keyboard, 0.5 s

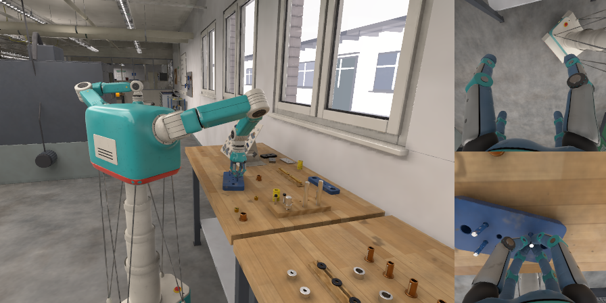R 58 470 1278, -2 100 -2, -51 -3 -86, 7, tips 0 -8 124, 11 0 123, 0 11 125, -9 0 123. L -547 251 1635, 0 100 0, 77 0 -64, 126, tips 0 73 123, 73 0 123, 0 -73 123, -73 0 123. Base. Camera 529, 0 26 97, 100 -1 0

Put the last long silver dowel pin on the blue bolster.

R> a1 z10 thumb 0 -5 -1 index 2 0 1 middle 0 3 -1 ring -3 0 0
